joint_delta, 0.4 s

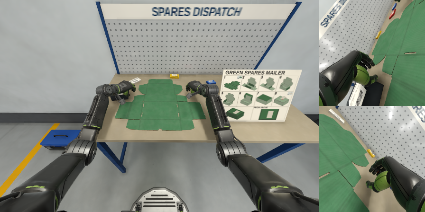R joints 43 12 -10 73 22 -53 -17, 710 -216 60, 41 -3 -91, 87 32 38, 29, tips 14 25 124, 21 69 125, 4 69 125, -12 70 122, -27 72 109. L joints 44 16 -12 69 46 -52 -48, 708 202 60, 50 -1 -87, -65 66 -38, 29, tips 15 -25 124, 21 -69 125, 4 -69 125, -12 -70 122, -27 -72 109. Torso joints 441. Base. Head 0 45. Camera 106 1 532, 70 0 -71, 0 -100 0

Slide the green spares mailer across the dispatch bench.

R497500499499494503506500t500500500i500501500m500500500r500500500l500500500 L498499500497501504497501t500500500i500499500m500500500r500500500l500500500 B500500500 E500500
